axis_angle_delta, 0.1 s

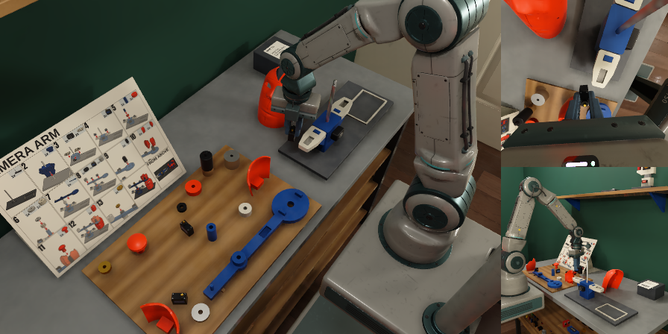R 442 -47 151, 0 -2 -100, -93 -36 0, 15. Base. Camera 50 613 946, 39 -49 -78, -78 -63 0

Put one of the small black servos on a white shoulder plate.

position: -2.1 -2.7 0.1; rotation: -0.02 -0.02 -1.00 15.7; gripper: 0.0
base: 0.0 0.0 0.0
